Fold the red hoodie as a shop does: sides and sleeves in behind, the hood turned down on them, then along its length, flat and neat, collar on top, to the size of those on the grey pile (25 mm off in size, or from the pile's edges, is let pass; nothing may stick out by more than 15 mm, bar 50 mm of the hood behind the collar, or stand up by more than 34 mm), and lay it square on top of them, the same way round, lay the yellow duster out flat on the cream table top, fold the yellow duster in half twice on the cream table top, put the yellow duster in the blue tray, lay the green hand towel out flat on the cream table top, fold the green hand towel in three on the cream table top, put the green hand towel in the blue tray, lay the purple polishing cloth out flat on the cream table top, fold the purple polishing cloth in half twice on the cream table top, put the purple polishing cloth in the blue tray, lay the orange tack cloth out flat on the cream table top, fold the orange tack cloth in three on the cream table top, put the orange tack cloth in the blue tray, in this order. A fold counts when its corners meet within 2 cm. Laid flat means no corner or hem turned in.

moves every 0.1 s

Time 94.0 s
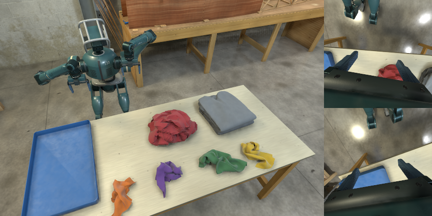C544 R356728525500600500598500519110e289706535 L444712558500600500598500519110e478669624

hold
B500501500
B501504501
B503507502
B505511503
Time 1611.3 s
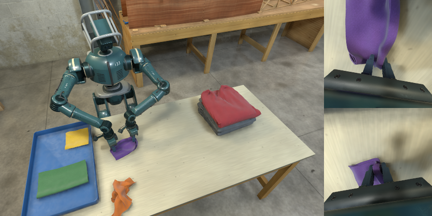C544 R420784438507599490448512585022e352694458 L450784458501599488449511585023e505709512

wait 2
R500503499500500501496 L502503498500500500496
hold
R499503499500500500496
L501503500500499499496
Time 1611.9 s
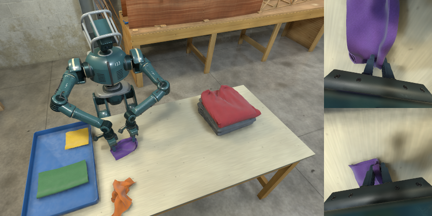C544 R420784438507599489448513585017e352694458 L450784458500599488449511585021e505709512

R499504499500501501496
L501503500500500500496
R498504500501500501496
L501503500500500500496
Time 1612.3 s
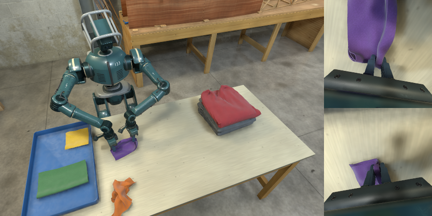C544 R420784438506599489449512585015e352694458 L450784458501599487449512585017e505709512

hold
hold
hold
L502503499501500499496
hold
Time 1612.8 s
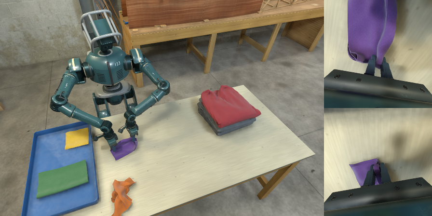C544 R420784438507599490449512585015e352694458 L450784458501599487449512585015e505709512

hold
R498504500500500501500 L501503500
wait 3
R498503500 L501502500
R499502500 L501501500
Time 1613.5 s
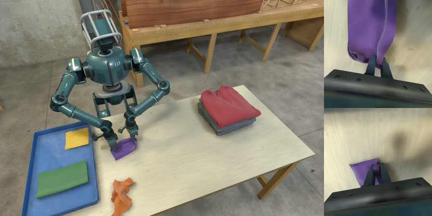C544 R420784438506599489449513585015e352694458 L450784458501599487449512585015e505709512

R499501500 L501501499
R499500500 L501499499500500500496
R499497499500500500496 L502496499
R499493498 L502493498
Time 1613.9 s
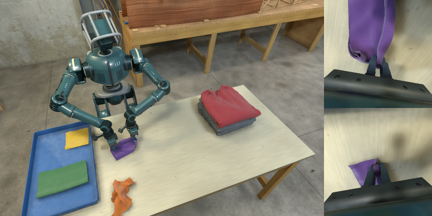C544 R420783438506599489449512585014e352693458 L451783458501599487449512585012e505709512

R500491498 L502491498500499500497
R501491499 L501490499
R502488498 L502488498500500500497
R502484496 L502485497
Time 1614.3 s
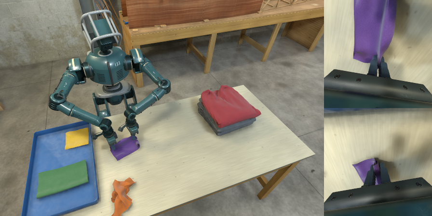C544 R420778437506599489449512585014e351691458 L452778457501599487449512585006e506706512

R502483496 L501483496
R502485497 L501484496
R501491498 L501491498501500500500
hold
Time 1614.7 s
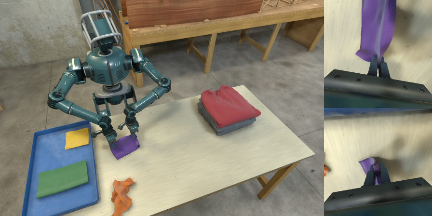C544 R421772436506599489449512585014e351688458 L452772456501599488449511585006e506703512

hold
hold
hold
R503482495503501502500 L503480494502500501500
R504464492505502503500 L506461489504501502500
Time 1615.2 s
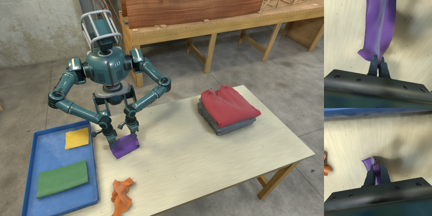C544 R422767434504600492449509586014e351687458 L453766454500599490449509585006e506702512

R500462496505504502500 L503460491504504502500
R495469503504506502500 L499468496504506502500
R493471505504507502500 L497471497504507502500
R494471506505507502500 L497472497504508502500
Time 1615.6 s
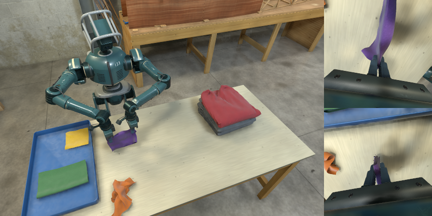C544 R420753435501600498457502590014e350681459 L452752452496600496457502590006e505695511

R491467510506510503500 L495467496505510502500
R489466512505511503500 L494466497506511502500
R493479508503507502500 L495479499504508501500
R498493503e499494502 L498493499
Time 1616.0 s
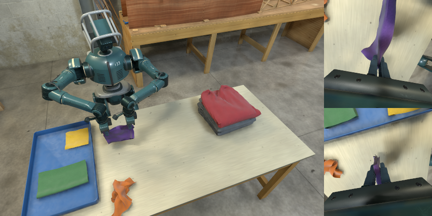C544 R416741439498600505469495595014e347674460 L450741451494600503469495595006e501690508

R500500500501500500500
hold
hold
hold
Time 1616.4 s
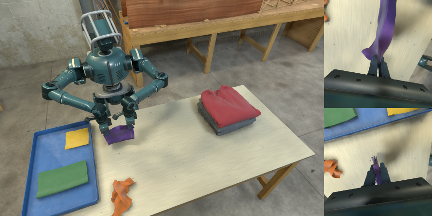C544 R416741439498600505469495595014e347674460 L450740450494600503469495595006e501690508

hold
hold
hold
hold
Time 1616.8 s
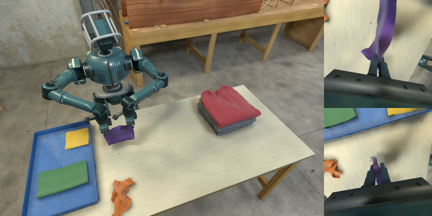C544 R416741439498600505469495595014e347674460 L450741450494600503469495595006e501690508

hold
hold
hold
hold
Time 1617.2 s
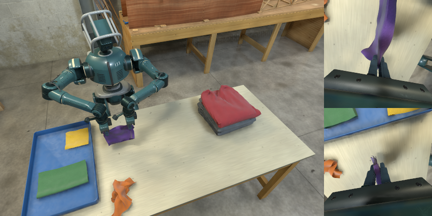C544 R416742439498600505469495595014e347674460 L450741450494600503469495595006e501690508

hold
hold
hold
hold
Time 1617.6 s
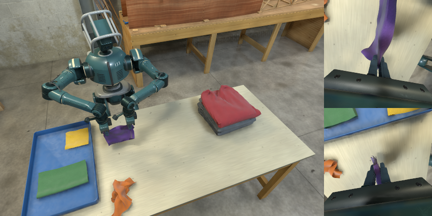C544 R416742439498600505469495595014e347674460 L450741450494600503469495595006e501690508

hold
hold
hold
hold
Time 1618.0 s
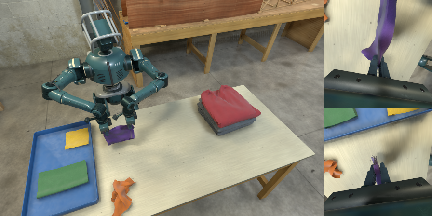C544 R416742439498600505469495595014e347674460 L451741450494600503469495595006e501690508

hold
hold
B498498500
B495493500
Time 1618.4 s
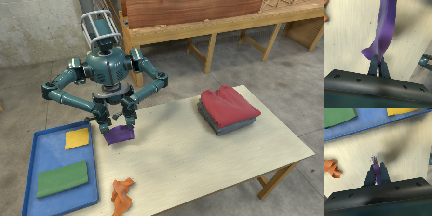C544 R416742439498600505469495595014e347674461 L450741451494600503469495595006e501690508

B491487500
B487481500
B483476500
B481472499
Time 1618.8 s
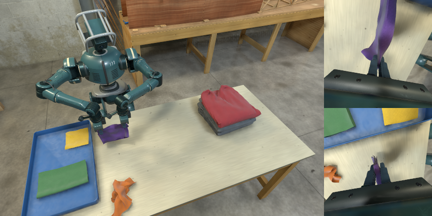C544 R405742442498600505469495595014e338674463 L439741454494600503469495595006e491690511

B479469499
R500500500 L500500500 B477466500
B476465500
B476466500
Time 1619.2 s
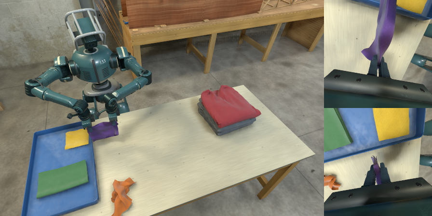C544 R387741447498600505469495595014e321674468 L421741458494600503469495595006e474690515

B476467500
B478468499
B480471499
B483475500
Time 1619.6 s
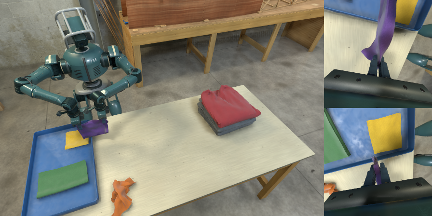C544 R371742451498600505469495595014e304674473 L405741463494600503469495595006e457690520

B486480500
B490485500
B493491500
hold
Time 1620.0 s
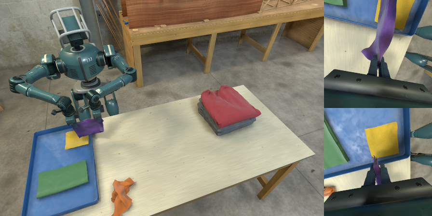C544 R364742453498600505469495595014e295674475 L398741465494600503469495595006e449690522

B500498500
B500494500
B500489500
B499485500
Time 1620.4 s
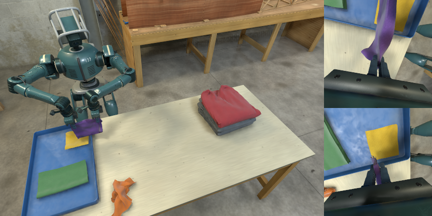C544 R362742453498600505469495595014e293674474 L396741464494600503469495595006e447690521

B499481500
B499477500
B499473500
B499471500
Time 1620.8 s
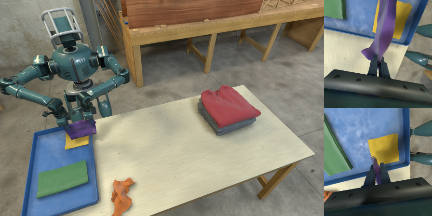C544 R351742449498600505469495595014e284674471 L385741461494600503469495595006e437690519

B499469500
B499467500
B499465500
B498464500
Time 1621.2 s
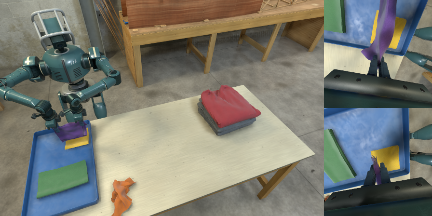C544 R336742445498600505469495595014e269674467 L371741456494600503469495595006e423690514

B498463500
B499463500
B499464500
B499465500
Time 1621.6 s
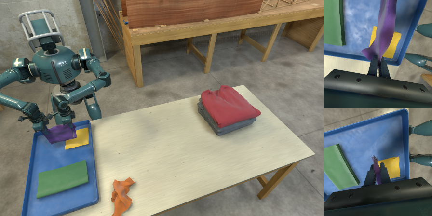C544 R321742440498600505469495595014e254674462 L355741452494600503469495595006e408690509

B499466500
B499467500
B499470500
B499473500
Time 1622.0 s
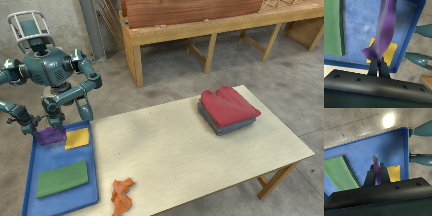C544 R307742436498600505469495595014e240674458 L341741447494600503469495595006e394690505

B499477500
B499480500
B499484500
B499488500
